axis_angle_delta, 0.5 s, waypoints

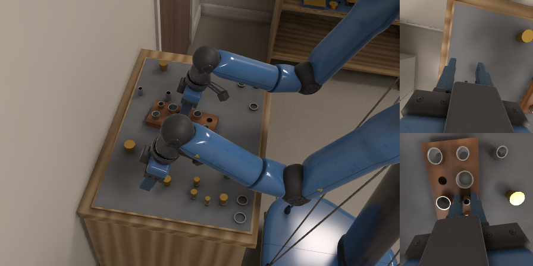R 586 -85 55, 25 -1 -97, -5 -100 0, 19. L 628 216 112, 34 0 -94, 0 -100 0, 40. Base. Camera 435 811 1070, 7 -62 -78, -99 -16 4

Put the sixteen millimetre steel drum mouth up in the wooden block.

right position: 5.7 -2.7 3.2; rotation: 0.00 -0.02 -1.00 4.5; gripper: 2.9
left position: 0.0 0.0 0.0
base: 0.0 0.0 0.0
